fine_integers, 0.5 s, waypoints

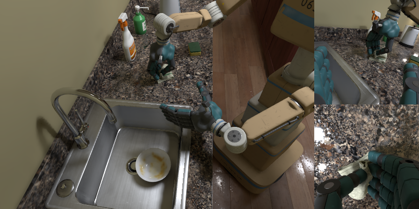R 526 -438 927, 9 -8 -99, 72 -68 12, 0, tips 0 -12 177, 43 14 183, 14 14 183, -14 14 183, -43 14 183. L 595 -168 989, 0 -99 -11, -97 -2 23, 156, tips 0 97 180, 43 -93 183, 14 -93 183, -14 -93 183, -43 -93 183. Camera 974 258 1650, -32 -56 -77, -81 58 -8
52643,-43836,92656,27810,12068,808,0,0,-1200,17685,4273,1361,18265,1424,1364,18266,-1424,1366,18267,-4273,1357,18263,59530,-16769,98914,13953,-11095,9907,15640,0,9658,18025,4273,-9336,18344,1424,-9336,18344,-1425,-9336,18344,-4273,-9336,18344

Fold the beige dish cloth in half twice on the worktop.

54341,-45747,92733,28335,12322,384,0,0,3,17134,4273,741,18064,1424,667,17989,-1424,668,17991,-4273,738,18063,59526,-16766,98891,13949,-11095,9904,15640,0,9662,18023,4273,-9340,18342,1424,-9340,18342,-1424,-9340,18342,-4273,-9340,18342
